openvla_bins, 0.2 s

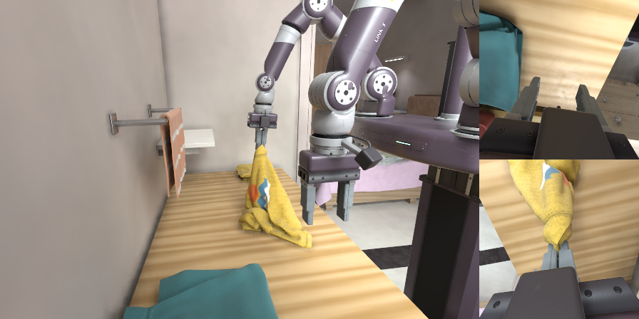R 73 -42 916, -5 97 25, -99 -1 -16, 6. L 162 103 484, 3 96 27, 99 -7 14, 60. Base. Camera 1212, -3 -96 -26

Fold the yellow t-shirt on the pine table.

128 133 143 127 129 125 14 130 127 132 128 128 128 162 128 128 128
